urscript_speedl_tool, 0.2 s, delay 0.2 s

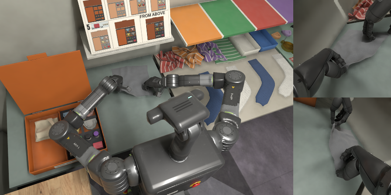R 100 1084 692, -4 100 2, -82 -4 58, 40, tips 15 19 124, 21 74 125, 4 75 125, -13 75 122, -28 77 109. L -94 1053 684, 1 100 4, -21 4 -98, 1, tips 16 -39 123, 21 -55 125, 4 -56 125, -12 -51 122, -28 -52 109. Base. Camera 1901, 6 86 51, 100 -7 0

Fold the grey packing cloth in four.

speedl(in_tool([0.002, 0.000, 0.002, 0.00, 0.00, 0.00]), a=5) # right
rq_move(170) # right
set_thumb([-0.002, 0.026, 0.000]) # right
set_index([0.000, -0.027, 0.000]) # right
set_middle([0.000, -0.020, 0.000]) # right
set_ring([0.000, -0.030, 0.000]) # right
set_little([0.000, -0.026, 0.000]) # right
speedl(in_tool([0.000, 0.000, 0.000, 0.00, 0.00, 0.00]), a=5) # left
rq_move(255) # left
set_thumb([0.000, 0.000, 0.000]) # left
set_index([0.000, 0.000, 0.000]) # left
set_middle([0.000, 0.000, 0.000]) # left
set_ring([0.000, 0.000, 0.000]) # left
set_little([0.000, 0.000, 0.000]) # left
set_base([0.000, 0.000, 0.00])
